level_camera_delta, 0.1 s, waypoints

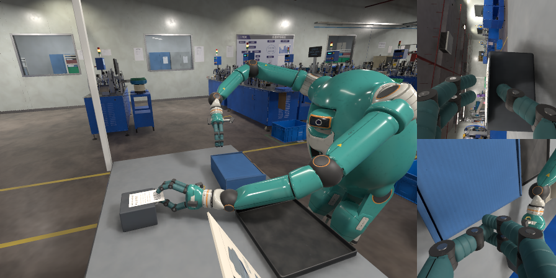R 37 351 936, 3 77 -64, 4 -64 -77, 0, tips 0 0 143, 12 3 146, -12 3 146. L -174 428 651, -98 0 17, 0 100 0, 26, tips 0 22 146, 12 -21 147, -12 -21 146. Base. Camera 1304, -1 33 94, 100 3 0

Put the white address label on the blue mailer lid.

R499499500500501500500t500504498i500494497m500494497 L500501500501499499492t500495500i500505500m500505500 B500500500
